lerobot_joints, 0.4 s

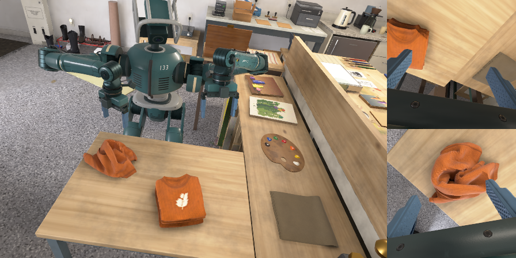R joints 112 29 -91 99 -69 96 -80, 424 -83 195, 0 0 -100, 48 88 0, 96. L joints 144 58 -115 101 110 -100 56, 430 317 291, 21 8 -98, -29 96 1, 110. Torso joints 264. Base. Camera 1210 208 802, -79 3 -61, -6 99 12
{"right_j1.pos": 112.0, "right_j2.pos": 28.6, "right_j3.pos": -91.1, "right_j4.pos": 99.1, "right_j5.pos": -69.4, "right_j6.pos": 96.1, "right_j7.pos": -79.7, "right_grip.pos": 88, "left_j1.pos": 143.8, "left_j2.pos": 57.5, "left_j3.pos": -114.8, "left_j4.pos": 101.5, "left_j5.pos": 109.8, "left_j6.pos": -99.8, "left_j7.pos": 56.2, "left_grip.pos": 100, "t1.pos": 264.0, "forward.pos": 0.0, "left.pos": 0.0, "turn_left.pos": 0.0}

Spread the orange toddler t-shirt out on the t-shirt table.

{"right_j1.pos": 112.0, "right_j2.pos": 31.6, "right_j3.pos": -92.9, "right_j4.pos": 100.3, "right_j5.pos": -70.0, "right_j6.pos": 95.1, "right_j7.pos": -68.7, "right_grip.pos": 85, "left_j1.pos": 137.9, "left_j2.pos": 54.2, "left_j3.pos": -113.5, "left_j4.pos": 104.6, "left_j5.pos": 111.2, "left_j6.pos": -91.9, "left_j7.pos": 46.4, "left_grip.pos": 100, "t1.pos": 264.0, "forward.pos": -0.1, "left.pos": 0.0, "turn_left.pos": 0.0}
